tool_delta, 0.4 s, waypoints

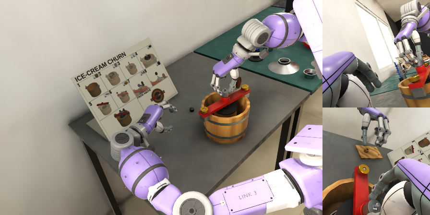R 149 586 818, 0 100 0, -99 0 -11, 19, tips 15 30 124, 24 63 125, 6 63 125, -10 43 56. L -54 614 725, 55 67 51, -24 71 -67, 44, tips 15 -18 124, 23 -76 125, 7 -76 125, -10 -40 66. Base. Camera 1557, -9 61 79, 99 14 0

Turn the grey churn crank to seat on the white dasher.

R500500500500500500507t500496500i500504500m500505500r500500500 L500500500t501500500i500500500m500500500r500500499 B500500500
